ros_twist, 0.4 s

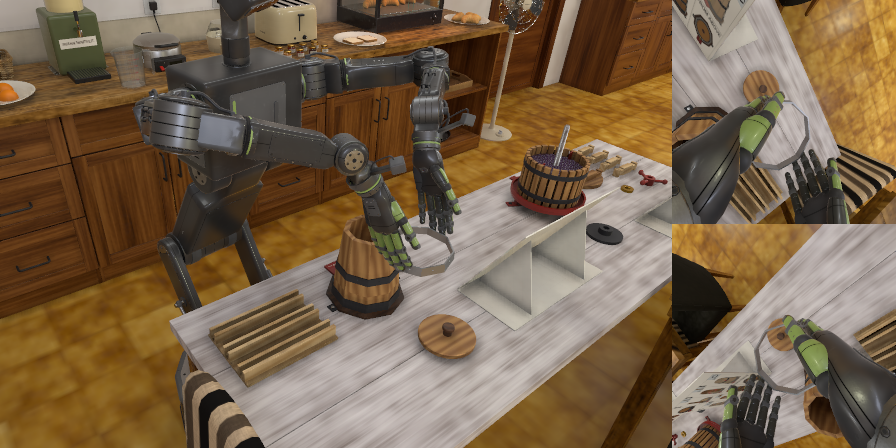R 543 54 1097, 14 91 -39, 35 -41 -84, 30, tips 56 104 74, 27 143 96, 4 154 101, -18 145 97, -40 123 85. L 540 81 1100, 27 -87 -40, -33 -48 81, 30, tips 55 -104 75, 27 -144 97, 4 -154 101, -18 -146 96, -40 -123 85. Base. Camera 1053 -727 1679, -57 61 -55, 71 70 4

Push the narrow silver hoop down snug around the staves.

right_twist: {linear: {x: -0.001, y: -0.001, z: 0.001}, angular: {x: 0.00, y: 0.00, z: 0.00}}
right_gripper: {position: 0.015}
right_thumb: {thumb_x: 0.000, thumb_y: 0.000, thumb_z: 0.000}
right_index: {index_x: 0.000, index_y: 0.000, index_z: 0.000}
right_middle: {middle_x: 0.000, middle_y: -0.003, middle_z: 0.001}
right_ring: {ring_x: 0.003, ring_y: -0.001, ring_z: 0.003}
right_little: {little_x: 0.000, little_y: 0.000, little_z: 0.000}
left_twist: {linear: {x: -0.001, y: -0.001, z: 0.001}, angular: {x: 0.00, y: 0.00, z: 0.00}}
left_gripper: {position: 0.015}
left_thumb: {thumb_x: 0.000, thumb_y: 0.000, thumb_z: 0.000}
left_index: {index_x: 0.000, index_y: 0.000, index_z: 0.000}
left_middle: {middle_x: 0.000, middle_y: 0.002, middle_z: 0.001}
left_ring: {ring_x: 0.000, ring_y: 0.000, ring_z: 0.000}
left_little: {little_x: 0.000, little_y: 0.000, little_z: 0.000}
cmd_vel: {linear: {x: -0.035, y: 0.013}, angular: {z: -0.005}}
